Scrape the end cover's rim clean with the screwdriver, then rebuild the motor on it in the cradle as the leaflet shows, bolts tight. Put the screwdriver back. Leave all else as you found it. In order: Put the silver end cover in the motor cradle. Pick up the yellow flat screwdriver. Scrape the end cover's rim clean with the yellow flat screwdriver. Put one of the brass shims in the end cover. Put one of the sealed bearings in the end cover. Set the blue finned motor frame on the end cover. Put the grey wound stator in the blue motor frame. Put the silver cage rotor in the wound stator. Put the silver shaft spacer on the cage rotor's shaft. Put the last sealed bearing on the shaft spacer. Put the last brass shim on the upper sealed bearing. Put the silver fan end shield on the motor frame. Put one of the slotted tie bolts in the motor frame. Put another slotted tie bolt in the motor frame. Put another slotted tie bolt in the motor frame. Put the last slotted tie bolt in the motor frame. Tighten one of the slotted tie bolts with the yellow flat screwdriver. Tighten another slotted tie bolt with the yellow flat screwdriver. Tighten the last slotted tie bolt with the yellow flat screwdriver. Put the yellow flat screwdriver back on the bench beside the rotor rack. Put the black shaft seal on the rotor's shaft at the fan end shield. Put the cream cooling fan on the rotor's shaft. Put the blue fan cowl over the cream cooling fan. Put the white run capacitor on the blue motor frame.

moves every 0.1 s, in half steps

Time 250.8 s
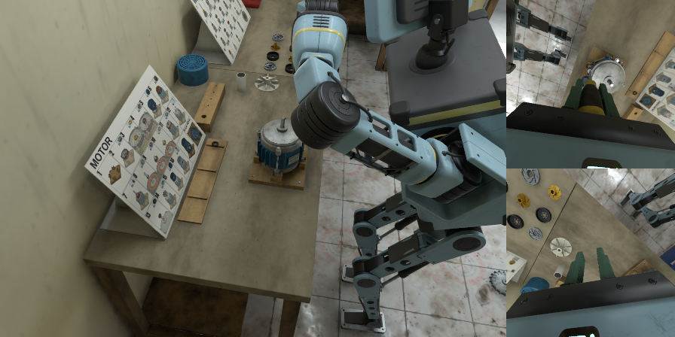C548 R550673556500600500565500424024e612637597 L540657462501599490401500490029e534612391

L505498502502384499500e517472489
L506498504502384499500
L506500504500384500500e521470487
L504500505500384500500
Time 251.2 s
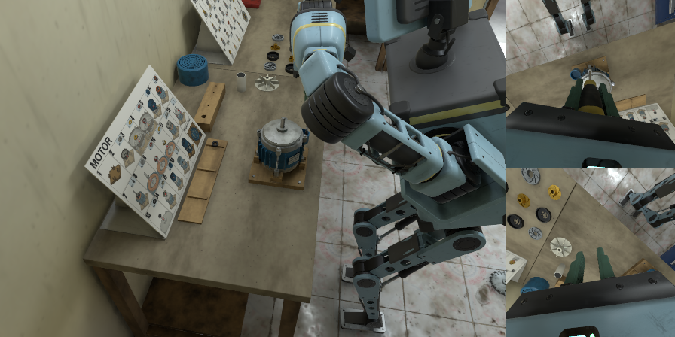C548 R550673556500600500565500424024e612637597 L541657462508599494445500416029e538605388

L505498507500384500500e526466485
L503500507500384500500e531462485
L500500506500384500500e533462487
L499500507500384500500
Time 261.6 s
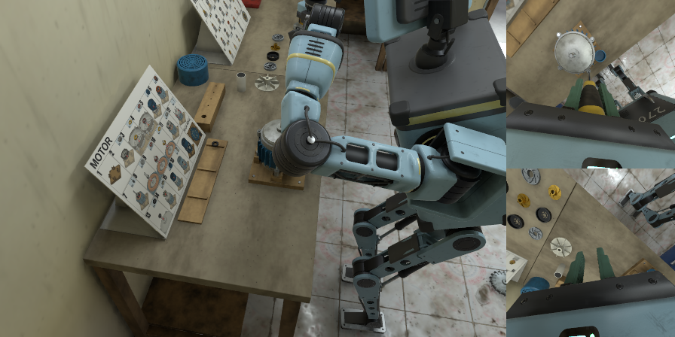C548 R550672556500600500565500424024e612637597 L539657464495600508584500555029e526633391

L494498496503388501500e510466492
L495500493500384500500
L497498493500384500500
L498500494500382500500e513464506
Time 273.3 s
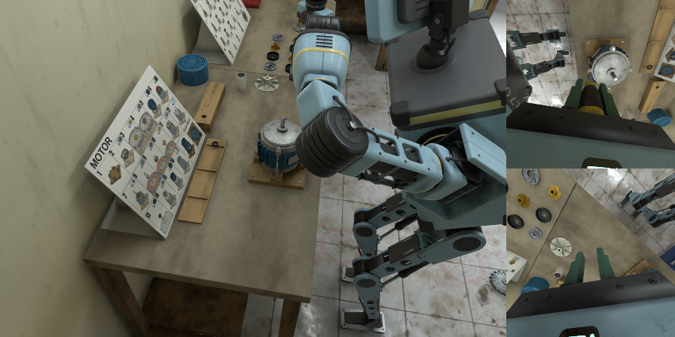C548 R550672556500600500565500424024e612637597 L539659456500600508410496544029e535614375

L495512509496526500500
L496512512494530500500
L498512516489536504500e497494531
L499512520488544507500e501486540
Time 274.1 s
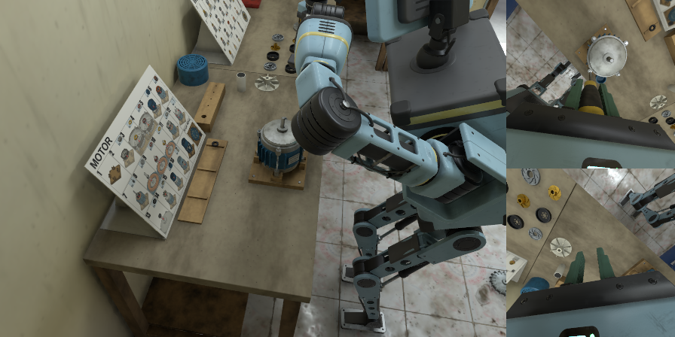C548 R550673556500600500565500424024e612637597 L539658461492600496460501592029e534613388

L496516506502584499500e483534494
L496518506502584499500e484534491
L499518507502584499500e484534493
L500518506500584500500e484536498
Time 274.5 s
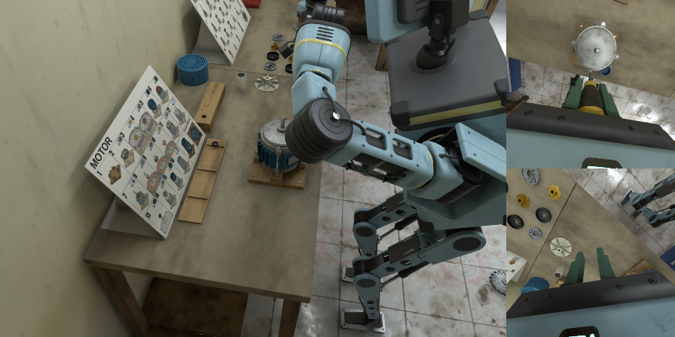C548 R550672556500600500565500424024e612637597 L538658462492600502521500598029e531618387

L500518506500584500500e485534495
L502518506499584498500e486534497
L503518503499584498500e487534501
L503518503499578498500e487534501
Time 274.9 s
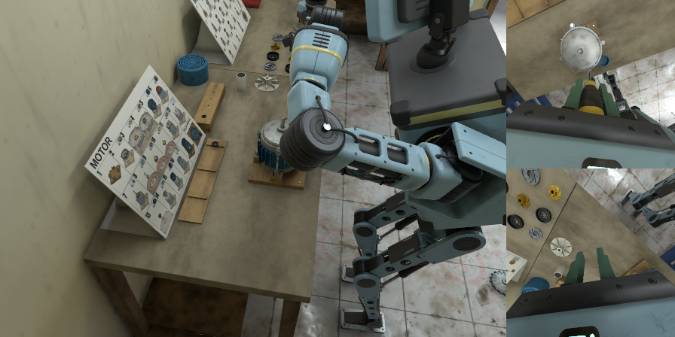C548 R550673556500600500565500424024e612637597 L538658463494600507574500567029e529624386

L503518501497550499500
hold
hold
hold
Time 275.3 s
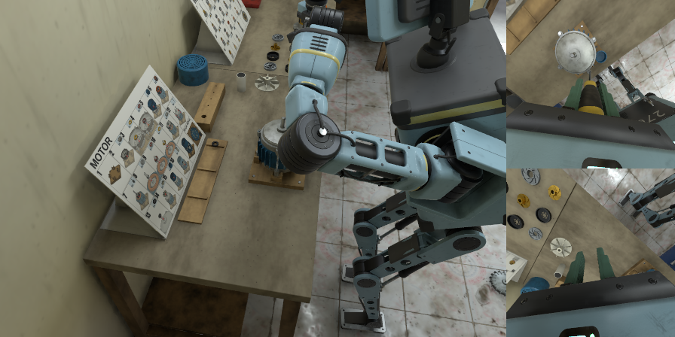C548 R550673556500600500565500424024e612636597 L539658463495600508587500550029e528626387

L499504498
L499492498
L499484498
L500480500500494500500
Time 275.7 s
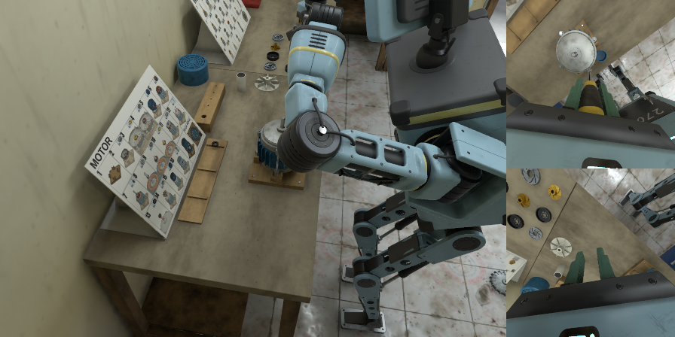C548 R550672556500600500565500424024e612636597 L538656463496600507587500550029e528625387

L500488500500458500500
L500496500500418500500e513468499
L499500498500398500500
L499500498500392500500e518462501
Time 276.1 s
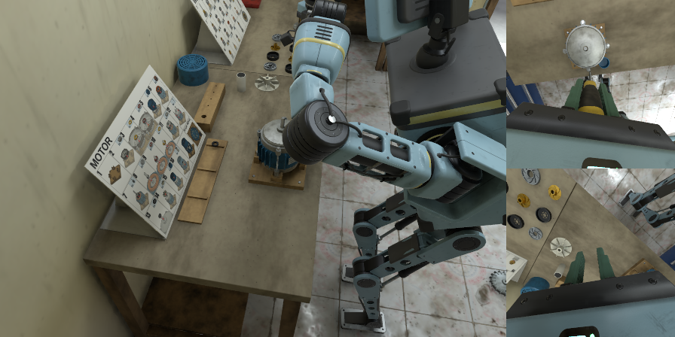C548 R550672556500600500565500424024e612636597 L539655463493600503542500591029e530619387

L499502498500392500500
L501502497500392500500e517466506
L501500497500390500500
L501500497500390500500e519466505
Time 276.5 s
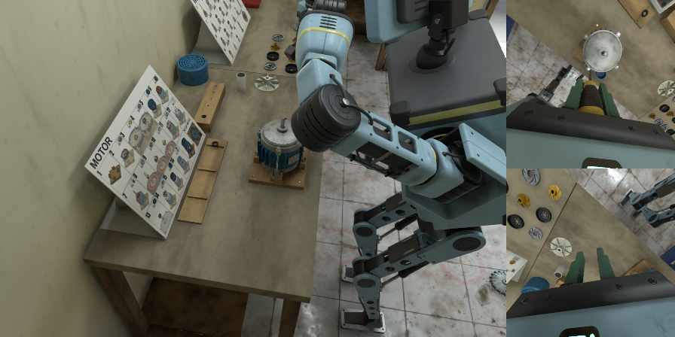C548 R550672556500600500565500424024e612637597 L539655463493600497461500592029e534612389

L501502497500390500500
L504502499500390500500e521468504
L504502499500390500500
L502500499500390500500e520470503
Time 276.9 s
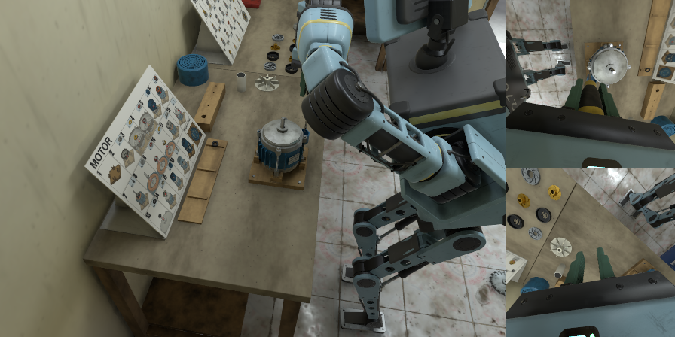C548 R550672556500600500565500424024e612637597 L539656463497600492405500532029e539605390

L502502499500392500500
L503502501500392500500e524470501
L504502500500390500500
L504500500500390500500e525472497
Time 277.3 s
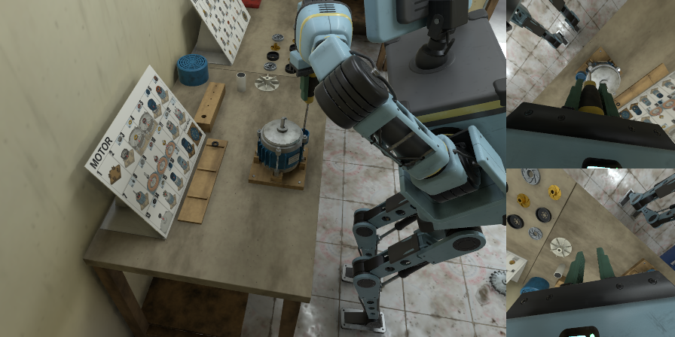C548 R550673556500600500565500424024e612637597 L540656463504600492413500451029e544599390

L503500501500394500500
L501500502500400500500e514486492
L501502502500402500500
L501502502500400500500e504496488
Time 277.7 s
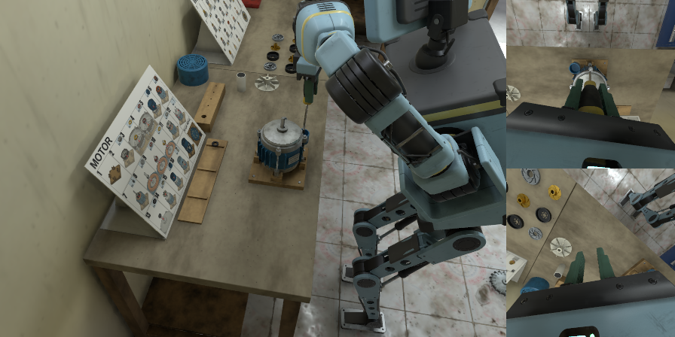C548 R550673556500600500565500424024e612637597 L540657464508600497472500404029e548594389

L501500502501400502500
L501502502500400500500e514486488
L501500502500400500500e513490488
L501500502500400500500e511492489
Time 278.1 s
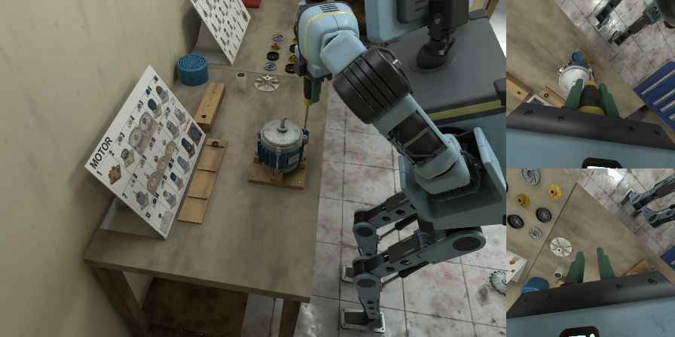C548 R550673556500600500565500424024e612637597 L540657464507600503547500412029e550592387

L499502503500402500500e506496489
L499500503500408500500
L498504501500422500500
L500512500501456502500
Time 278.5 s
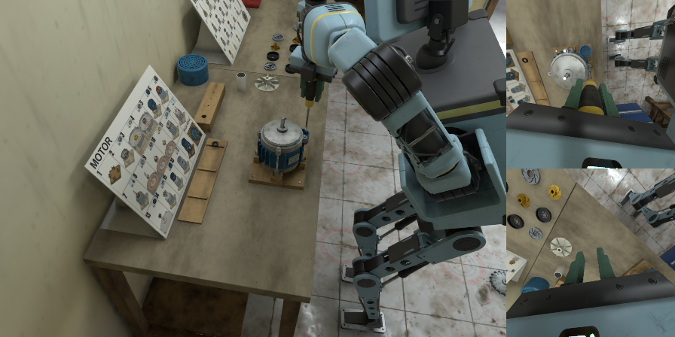C548 R550672556500600500565500424024e612637597 L539658463504600507590500456029e553590385

L502518499500502500500
L503514497500558500500
L504514494499600498500e455542496
L501514493499616498500e453546502
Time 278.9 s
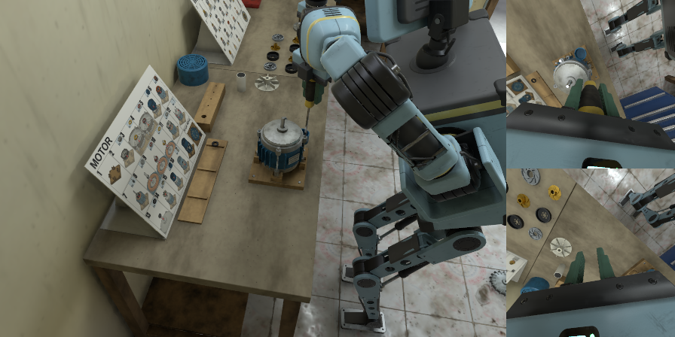C548 R550673556500600500565500424024e612637597 L540658463506600505558501419029e549593385

L501514493497618499500e455546505
L501514491497620499500e460544507
L500514489497620499500e465542510
L498514490497620499500e468542511
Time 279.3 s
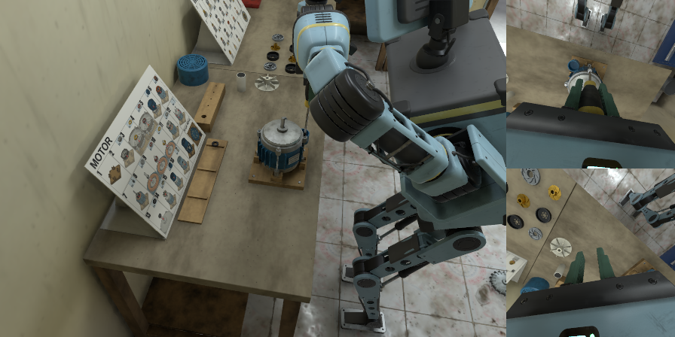C548 R550673556500600500565500424024e612637597 L541658462507600498474500403029e541602386

L494514491497620499500e468542513
L493514494497620499500e471540509
L493514494498620501500e476536510
L491514495498620501500e478536509
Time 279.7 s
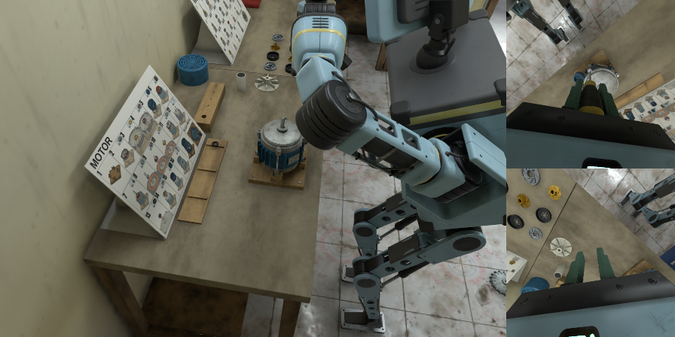C548 R550673556500600500565500424024e612637597 L540658461503600493408500460029e536609388

L490514497498618501500e480534508
L488516498498618501500e480536508
L489516500500620500500e480538504
L490516502500620500500e481538501
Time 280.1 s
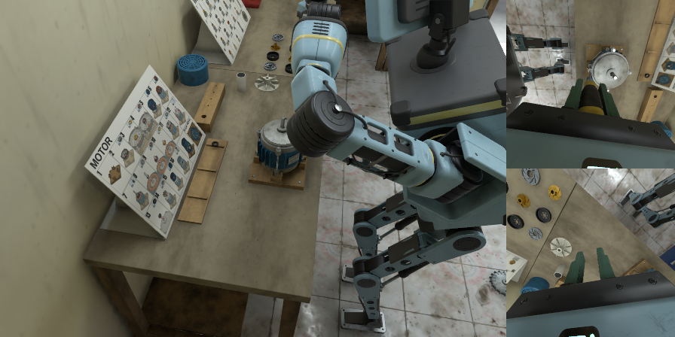C548 R550672556500600500565500424024e612637597 L539658461496600493411500546029e532616389

L491516504499620503500e482538499
L491516506499620503500e484538502
L492516507500620500500e483542500
L492516507500620500500e485540500
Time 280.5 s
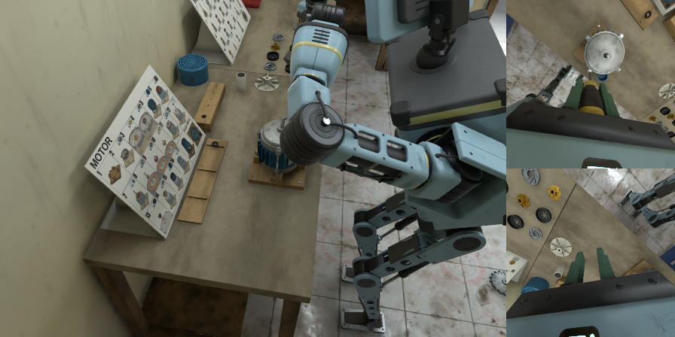C548 R550672556500600500565500424024e612637597 L539658462492600498480500598029e529623390

L495516509500620500500e485540495
L499516509501620502500e487540499
L501516508501620502500e487542499
L500516506500618500500e487546501
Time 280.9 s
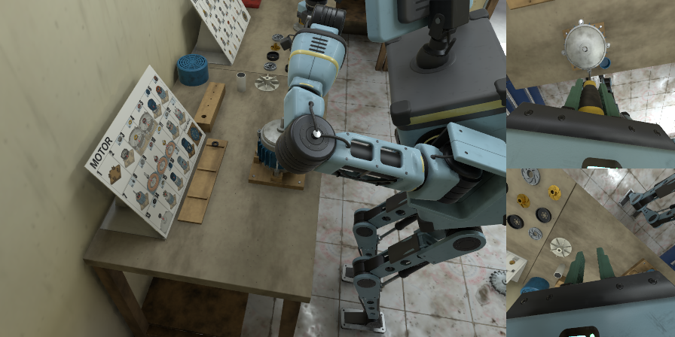C548 R550672556500600500565500424024e612637597 L539658463493600505563500577029e527629390

L501516504500604500500e489540500
L499516503500560500500e494526500
L498516501500522500500e497514497
hold
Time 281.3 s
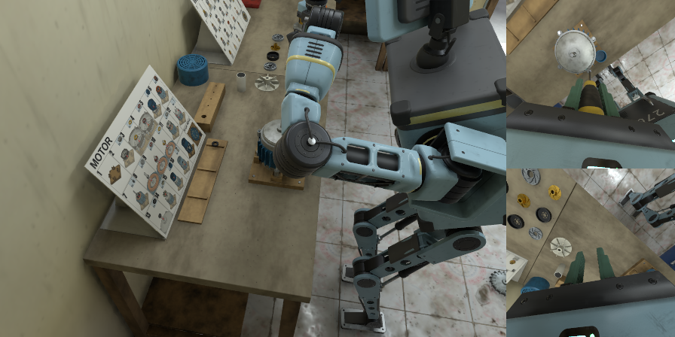C548 R550672556500600500565500424024e612636597 L539658463496600508587500549029e525633390

hold
L497504499e502488495
L497492499e509470490
L497484499e510466494
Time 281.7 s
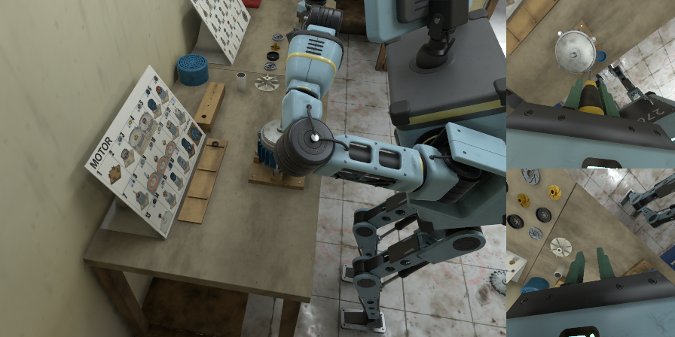C548 R550672556500600500565500424024e612637597 L538657463496600508587500549029e526631389

L500478500500494500500e512462493
L500484500500462500500e524438484
L497488497500428500500e529430482
L494492496500406500500e524448495
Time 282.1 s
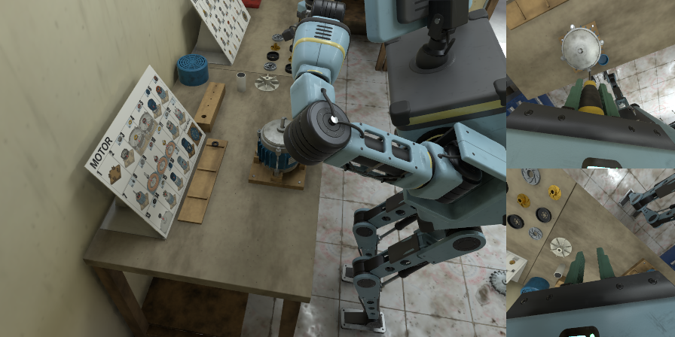C548 R550672556500600500565500424024e612637597 L538654463494600506563500578029e531619386

L492492497500396500500e520460501
L490496496500392500500e519464505
L490496496500390500500e519466505
L491496495500392500500e520466507
